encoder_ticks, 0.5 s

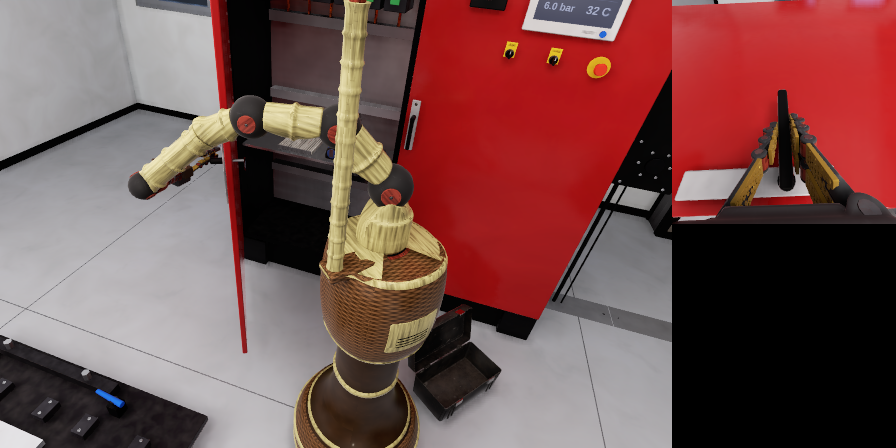R joints -59 44 35 53 108 -110 45, 556 390 1169, 54 -84 1, 0 1 100, 18. Torso joints 322. Camera -766 622 1817, 71 -40 -58, -44 -89 7
1378,2551,2442,2647,3276,801,2558,18,322

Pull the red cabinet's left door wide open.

1378,2566,2417,2662,3272,806,2561,58,321
